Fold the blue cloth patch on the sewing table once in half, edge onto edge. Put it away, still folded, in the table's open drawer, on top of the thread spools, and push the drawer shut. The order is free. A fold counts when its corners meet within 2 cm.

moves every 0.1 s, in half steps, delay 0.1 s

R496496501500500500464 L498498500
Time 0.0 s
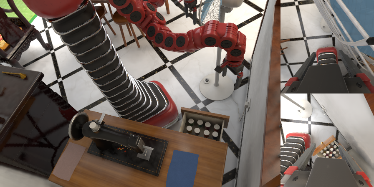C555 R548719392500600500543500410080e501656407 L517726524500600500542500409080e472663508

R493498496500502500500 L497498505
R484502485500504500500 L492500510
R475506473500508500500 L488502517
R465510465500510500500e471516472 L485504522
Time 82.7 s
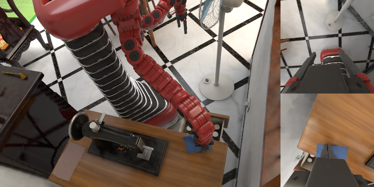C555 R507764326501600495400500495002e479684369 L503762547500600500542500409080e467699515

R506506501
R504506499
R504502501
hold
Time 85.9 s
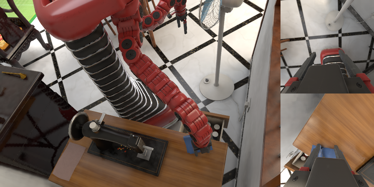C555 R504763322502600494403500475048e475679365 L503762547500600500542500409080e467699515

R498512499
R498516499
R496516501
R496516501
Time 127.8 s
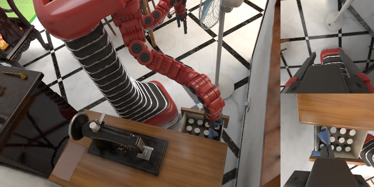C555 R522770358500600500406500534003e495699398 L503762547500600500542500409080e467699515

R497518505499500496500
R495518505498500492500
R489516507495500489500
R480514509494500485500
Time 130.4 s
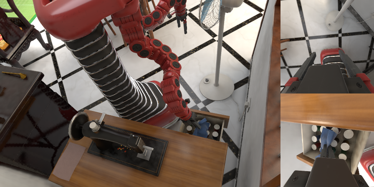C555 R506783364540591486415542531003e480717423 L503762547500600500542500409080e467699515

R493502504495500489500
R493504504494500485500
R491506504493500481500
R488504503493500479500
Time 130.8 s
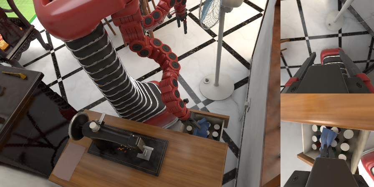C555 R505784364545588484417548529003e478719425 L503762547500600500542500409080e467699515

R488502501492500477500
R486502503492500477500
R487504505492500477500
R485506506492500477500
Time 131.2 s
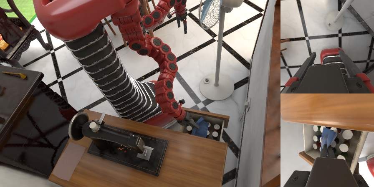C555 R504785365556581480424559527003e474722426 L503762547500600500542500409080e467699515

R486504503491500480500
R488504503493500481500
R491502504494500483500
R493502504495500487500
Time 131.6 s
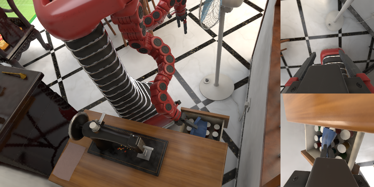C555 R502786365563574477430567525003e471724427 L503762547500600500542500409080e467699515

hold
hold
R498496500500500498500
hold
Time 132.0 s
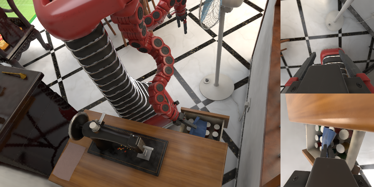C555 R501786366568570475434572523003e469726428 L503762547500600500542500409080e467699515

hold
R498498500
hold
R496502501e491510504
R496504501e487514507
R494508501e483518508
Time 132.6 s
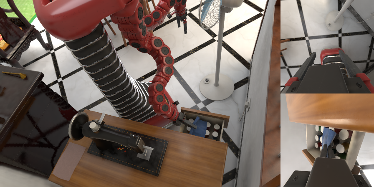C555 R501787366568569476435572523003e468727428 L503762547500600500542500409080e467699515

R492508502e483516508
R490508502e483516508
R491506504e485516508
R495506503e485514508
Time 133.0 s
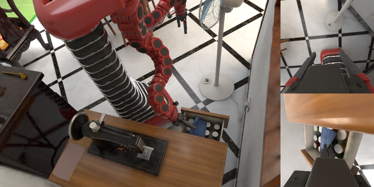C555 R500788366568569476435572523003e465730429 L503762547500600500542500409080e467699515

Re489510507
hold
hold
hold
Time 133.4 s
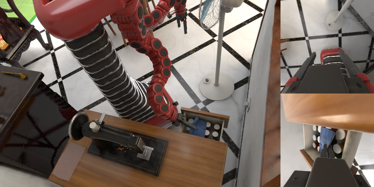C555 R500789366568569476434572523003e464731430 L503762547500600500542500409080e467699515

R498496500500500500515
R502494500e494506501
R503492497e492506502
R505492497e491508504
hold
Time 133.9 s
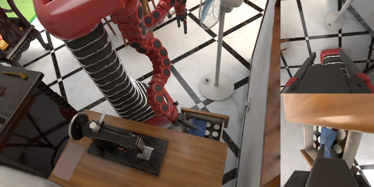C555 R500789366567570476434572523018e463732430 L503762547500600500542500409080e467699515

hold
R497494503
R491492504
R485488508
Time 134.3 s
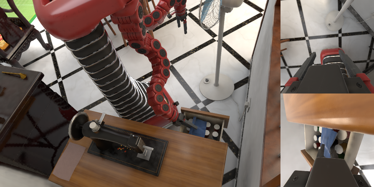C555 R501788366567570476434572523018e463732431 L503762547500600500542500409080e467699515

R482486509
R482482509
R483478506
R487474505503500505500
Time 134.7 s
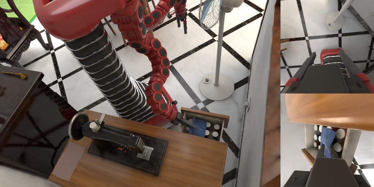C555 R498786367567570475434572523018e462732432 L503762547500600500542500409080e467699515

R488470503505500511500
R492468502507500519500
R492468502507500521500
R494470501510500524500
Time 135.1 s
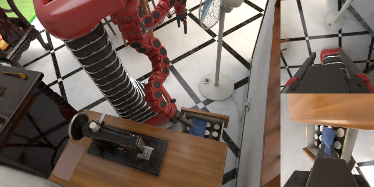C555 R496782368563575477430567525018e463728431 L503762547500600500542500409080e467699515

R495474503510500524500e525472484
R500476500510500524500e528472481
R501474496508500525500
R503478495508500523500
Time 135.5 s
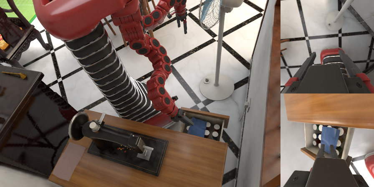C555 R496778368552583481422555528018e467724428 L503762547500600500542500409080e467699515

R504480499510500522500
R504484499509500518500
R505484497506500517500
R505488497505500513500
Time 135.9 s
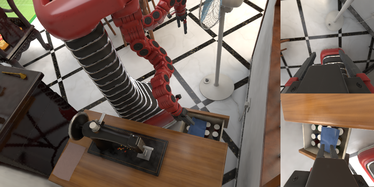C555 R497775367541590485415544531018e470722425 L503762547500600500542500409080e467699515

R504490499505500511500
R502492500
R500492500501500504500
hold
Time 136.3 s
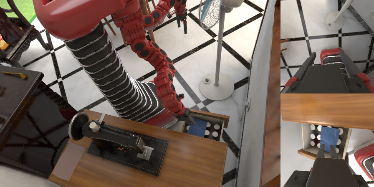C555 R498774367536593487413538532018e472720423 L503762547500600500542500409080e467699515

hold
hold
hold
R503498497500504502488
R509498496499508504500
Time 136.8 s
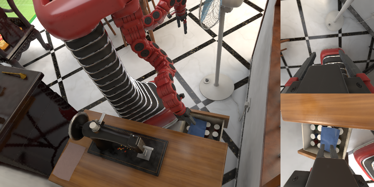C555 R498773367535593487413537531018e472720423 L503762547500600500542500409080e467699515

R517498494499514506500
R521498493500518508500
R523498492500520510500
R526498489501524512500
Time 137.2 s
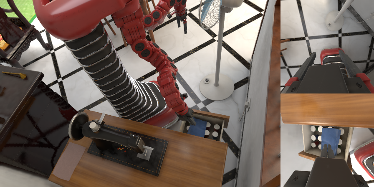C555 R501773366531594485414534538002e476719424 L503762547500600500542500409080e467699515

R530500488499526515500
R534500488499528515500
R534500486498532517500
R533500484498534517500
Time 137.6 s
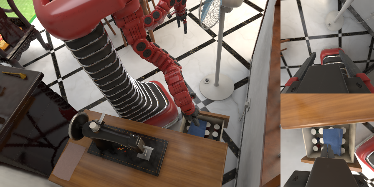C555 R506774364520596481418527550002e483717423 L503762547500600500542500409080e467699515

R534504486500534518500
R535502483498536519500
R533500484496536517500
R531502484492538518500
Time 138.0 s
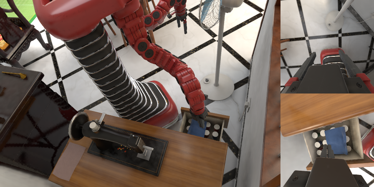C555 R512775361506598479427518566002e491714421 L503762547500600500542500409080e467699515

R529504485489536515500
R529508485487536514500
R528514487487534514500
R526516487485534514500
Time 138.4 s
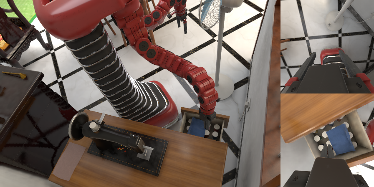C555 R517776358492596474440516578002e498713418 L503762547500600500542500409080e467699515

R524518488484532512500
R522518488486530512500
R518518491488528509500
R515516494488526509500
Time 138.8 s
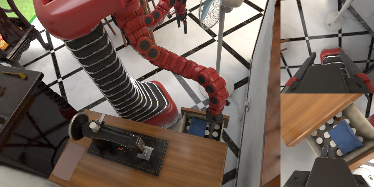C555 R521780356478593469454519587002e503711413 L503762547500600500542500409080e467699515

R515514494489524507500
R513514495491522506500
R511512495493518506500
R503510497495514505500
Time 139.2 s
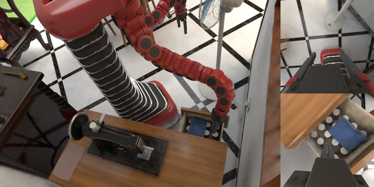C555 R524783355469589467465522591002e508707407 L503762547500600500542500409080e467699515

R500504498497510503500
hold
hold
hold
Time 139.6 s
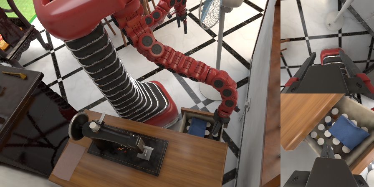C555 R524784354466588466469523592002e511704404 L503762547500600500542500409080e467699515

hold
R497496503500500500534
R496492501
R494490501
hold
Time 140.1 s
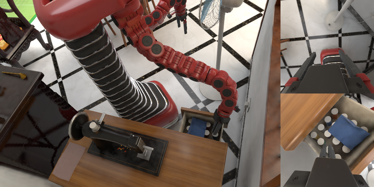C555 R524784355466588467469523592020e510704405 L503762547500600500542500409080e467699515

hold
hold
hold
R496494499501504498500
R493494498503510497500
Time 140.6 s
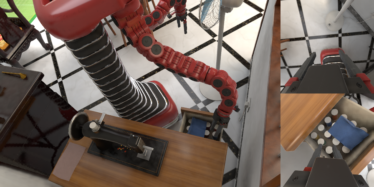C555 R524783355466588467469523592036e510705405 L503762547500600500542500409080e467699515

R489494497505516495500e498482474
R487494497504520493500e496480468
R484494496506524492500e494482467
R483494496506528490500e493482465
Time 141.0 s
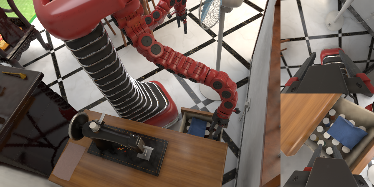C555 R523783354466590472480522596036e509702401 L503762547500600500542500409080e467699515

R482494494506528492500e493484465
R484494496506526490500e491482465
R489494497504522493500e495484470
R491492496504518493500e494486477
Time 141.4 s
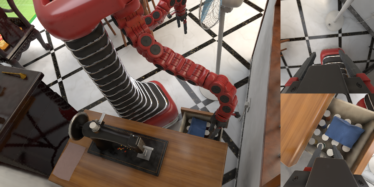C555 R520783353466592480493519598036e508701397 L503762547500600500542500409080e467699515

Re498490484
hold
R496496501500502500500
hold
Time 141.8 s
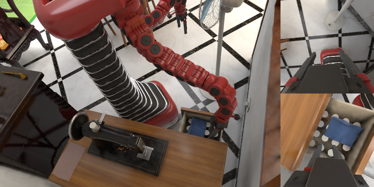C555 R520782353467593483500518598036e507699394 L503762547500600500542500409080e467699515

hold
R499498502
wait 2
R495498503501502498500
R491498504503504495500
R487498505502506491500
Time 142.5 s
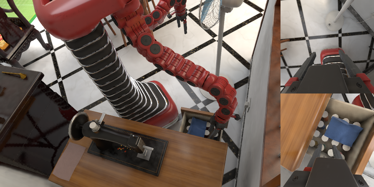C555 R519782353467593484501517598036e507700394 L503762547500600500542500409080e467699515

R484498504501508489500
R479500507503510487500
R475500508503512487500
R475500508504514484500
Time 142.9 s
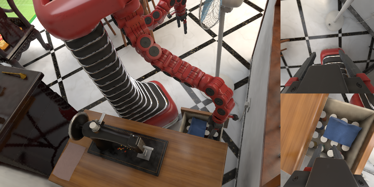C555 R517782354472595487506516599036e502705397 L503762547500600500542500409080e467699515

R474502513504514483500
R474502511504514483500
R472504511504516483500
R473506509506516482500
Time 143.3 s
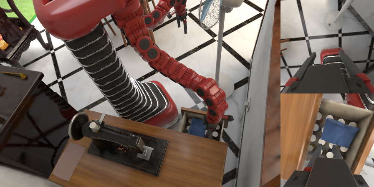C555 R514783355481598491515512598036e496710401 L503762547500600500542500409080e467699515

R475506506505516480500
R475512508506514482500
R477514508504512484500
R479516505505512486500
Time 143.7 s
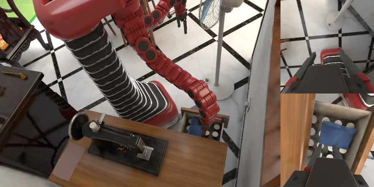C555 R510784356490599495525507597036e489714401 L503762547500600500542500409080e467699515

R480520509505510488500
R481520507505510488500
R487518505504508491500
R488516503502508491500
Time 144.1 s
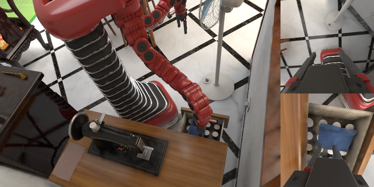C555 R507788358497600498531503595036e485716402 L503762547500600500542500409080e467699515

R492512502502506493500
hold
hold
R498498500
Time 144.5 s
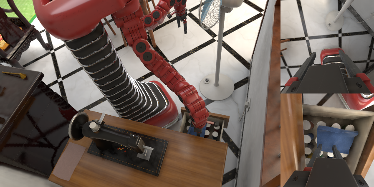C555 R506790358500600500534500594036e483717401 L503762547500600500542500409080e467699515

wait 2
R498500500
R499504502
R498506500
R498506500
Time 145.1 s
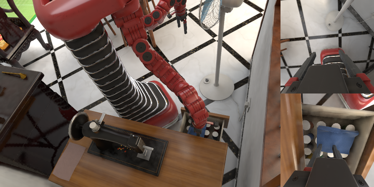C555 R506791358500600500534500594036e483718401 L503762547500600500542500409080e467699515

R498504500
hold
hold
hold
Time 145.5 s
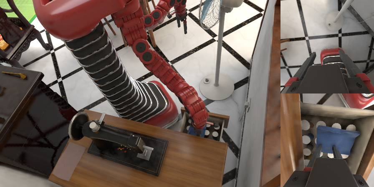C555 R506792358500600500534500594036e483718401 L503762547500600500542500409080e467699515

hold
hold
R498500500
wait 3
R498500500
R498502500
hold
hold
R494502501
